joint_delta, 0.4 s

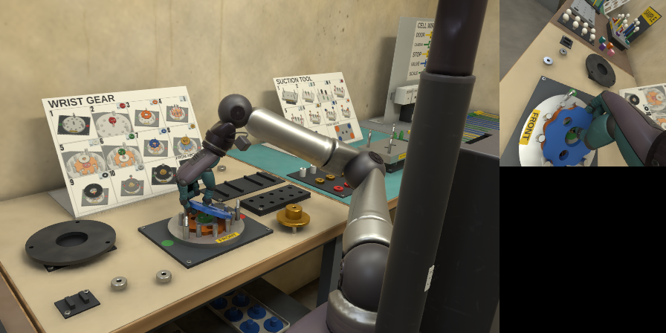R joints 53 78 118 101 -64 85 -16, 470 73 910, -3 -12 -99, 32 94 -12, 2, tips 14 35 123, 17 59 122, 6 45 63, -10 42 56, -22 42 51. Torso joints 499. Base. Camera -242 604 1338, 68 -65 -34, -68 -73 5

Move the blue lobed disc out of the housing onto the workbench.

R472527497440557534457498t503516495i501494499m500500500r500500500l500500500 B500500500
